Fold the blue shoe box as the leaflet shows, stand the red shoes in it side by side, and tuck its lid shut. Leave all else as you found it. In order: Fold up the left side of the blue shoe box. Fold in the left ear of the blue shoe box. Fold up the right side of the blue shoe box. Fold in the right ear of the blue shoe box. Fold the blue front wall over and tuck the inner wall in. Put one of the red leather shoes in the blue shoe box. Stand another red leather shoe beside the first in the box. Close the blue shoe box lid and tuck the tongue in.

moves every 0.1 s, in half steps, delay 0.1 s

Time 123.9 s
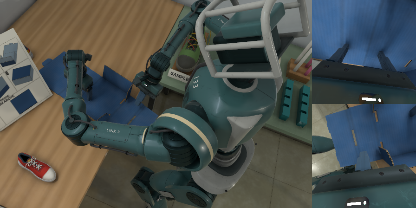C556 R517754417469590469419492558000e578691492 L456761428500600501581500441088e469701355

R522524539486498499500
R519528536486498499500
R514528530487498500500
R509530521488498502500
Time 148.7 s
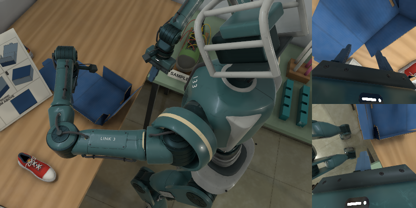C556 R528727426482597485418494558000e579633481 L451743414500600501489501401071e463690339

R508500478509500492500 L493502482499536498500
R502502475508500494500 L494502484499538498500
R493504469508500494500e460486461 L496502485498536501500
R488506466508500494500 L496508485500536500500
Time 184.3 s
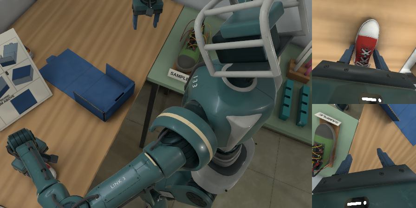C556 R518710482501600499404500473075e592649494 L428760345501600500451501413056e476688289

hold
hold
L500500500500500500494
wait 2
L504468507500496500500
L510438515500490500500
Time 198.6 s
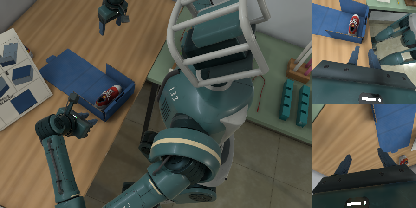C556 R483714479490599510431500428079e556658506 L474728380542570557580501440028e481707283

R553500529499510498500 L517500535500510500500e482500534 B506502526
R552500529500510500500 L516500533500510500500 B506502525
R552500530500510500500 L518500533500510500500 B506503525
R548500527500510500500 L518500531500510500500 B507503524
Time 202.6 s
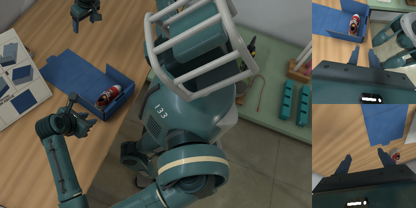C556 R451718483486598512437501422079e529675502 L474728380542571557580501440028e483710285

R412520499504492506500
R416520498504492506500
R414520494504492506500e431470481
R414524492504492506500
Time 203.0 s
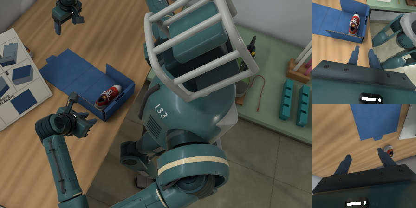C556 R433723482483598513442501419079e514669499 L474728380542571557580501440028e483710285

R413526489504492506500
R413530485504492506500
R413532481504492506500
R417536482504492506500
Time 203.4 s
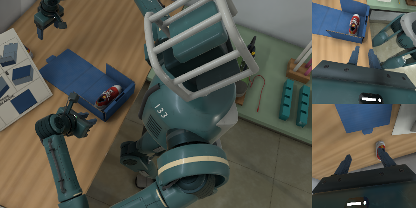C556 R414729479478597514447500415079e498667492 L474728380542571557580501440028e483710285

R425536486504492506500e439500461
R429534489504492506500
R432530493
R440528496502498502500
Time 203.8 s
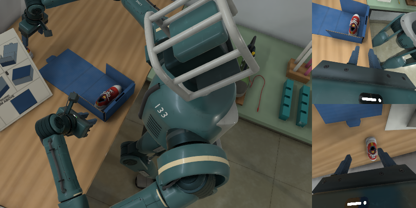C556 R399737476475596515451501413079e486668483 L474728380542571557580501440028e483710285

R446524500
R456524501
R474514502
R490504501
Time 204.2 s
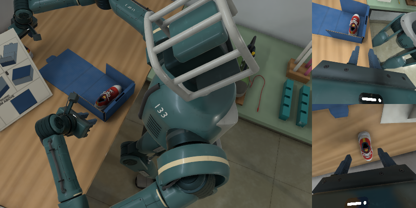C556 R390742476474595515451501413079e478672475 L474728380542571557580501440028e483710285

R498498502500500502500
R500500500
R500504500
R492518503
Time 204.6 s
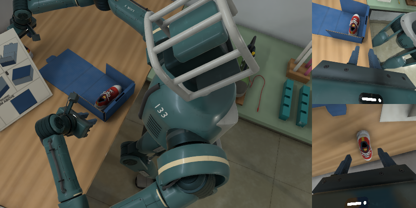C556 R390742476474595515451500413079e478672476 L474728380542571557580501440028e483710285

R483532507
R479540508
R481542507500500500496
R484542505
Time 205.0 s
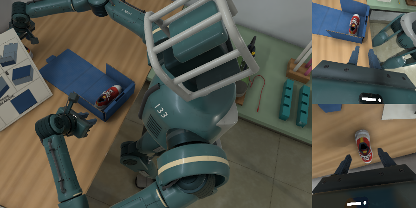C556 R386749478474595515451500413075e474677470 L474728380542571557580501440028e483710285

R485542507502500502497
R485542507
R485540507
R492524501
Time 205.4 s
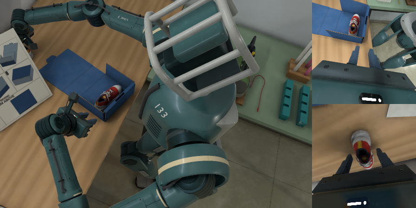C556 R383758479473595516451501413072e470685463 L474728380542571557580501440028e483710285

R498508500
hold
R500500502500500500494
hold
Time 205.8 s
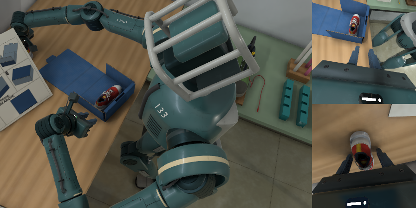C556 R383759479473595516451501413069e470685463 L474728380542571557580501440028e483710285

R500500500500500500494
R500500498500500500494
R500500500500500500494
R500500500500500500494
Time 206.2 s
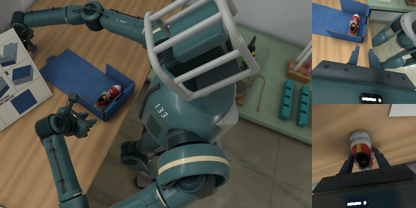C556 R383759479473595516451501413057e470685463 L474728380542571557580501440028e483710285

R500500500500500500494
R500500500500500500494
R500502500
R500506500500500500494
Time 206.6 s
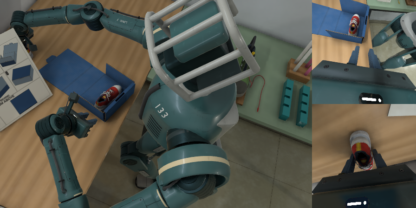C556 R383759479473595516451501413050e470685463 L474728380542571557580501440028e483710285

hold
R500508500500498498494
hold
hold
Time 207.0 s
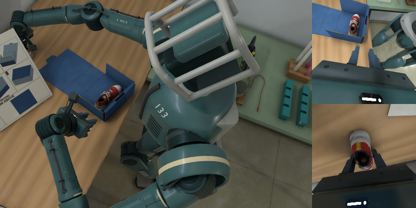C556 R383758479473595516451501413049e470685462 L474728380542571557580501440028e483710285

R508486501498500500500
R516466501e519460540
R528452504498502500500
R540452503498504500500
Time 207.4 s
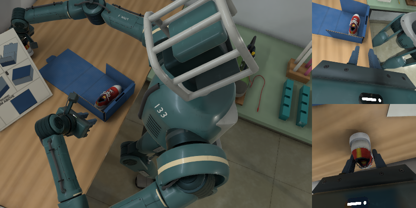C556 R386753479473595515451500413049e473679469 L474728380542571557580501440028e483710285

R556456508500508498500
R571458511500512498500
R588462509500516500500
R594466505500516500500
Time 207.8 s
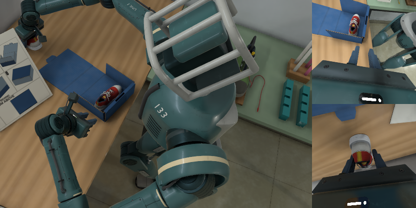C556 R401744481475595517444500417048e486671484 L474728380542571557580501440028e483710285

R590472499498516498500e572480550
R581478492498518498500
R571480487500526498500
R563482483500532498500
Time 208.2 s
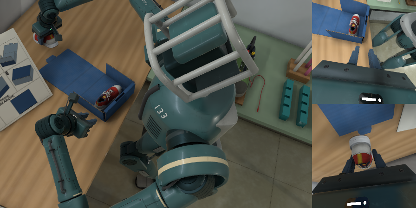C556 R418739480478595520433500426048e500668493 L474728380542571557580501440028e483711285

R560484480500534500500
R560484478500534500500
R558486478500534498500
R554490476500534498500
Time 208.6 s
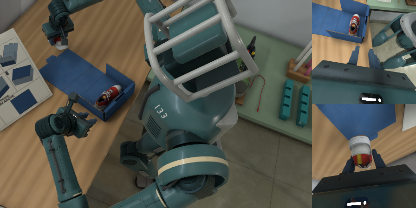C556 R431735476483595525417500445046e506669496 L474728380542571557580501440028e483711285

R552492474500534500494
R550494472500534500500
R546496469500534498500
R541500465500534498500e490490495
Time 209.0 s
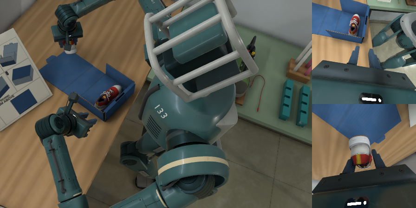C556 R442734470490595529405500468046e508669497 L474728380542571557580501440028e483711285

R537502461500532498500
R535500457500534500500
R534500452498534500500
R530498450500534500500
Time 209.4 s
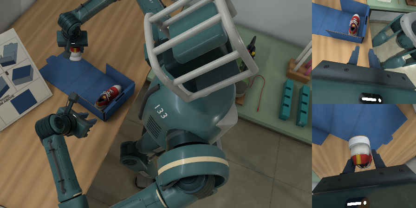C556 R450734461498595530400500492046e505668495 L474728380542571557580501440028e483711285

R528498450500534498500
R528498450500534498500
R528498450500534500500
R528498450500534500500
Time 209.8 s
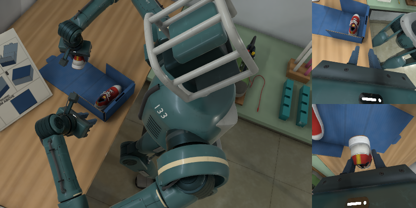C556 R456734451506595530401500517046e498666492 L474728380542571557580501440028e483711285

R530500450498534500500
R532500450498534500500
R534500450500534500500
R536502451500532500500e475492482
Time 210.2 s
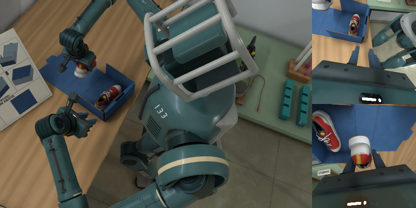C556 R463734440513595527409500541046e492665488 L474728380542571557580501440028e483710285

R537510455500532500500
R535518461498530498500
R522534474498520498500
R509544487
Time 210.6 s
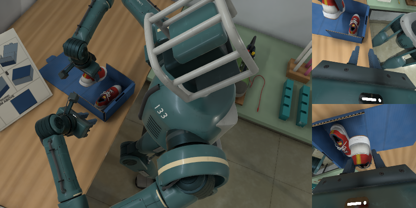C556 R470738432518595524419501558046e488666485 L474728380542571557580501440028e483711285

R502532496
R500512500
R500500500
hold
R500500500
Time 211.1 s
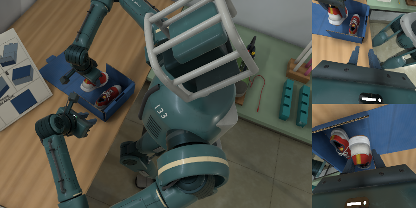C556 R470742431519595524419501558046e487668484 L474728380542571557580501440028e483711285

R500504500502500498500
R500508500506500496500
R500510498506500496500
R500510498506500496500
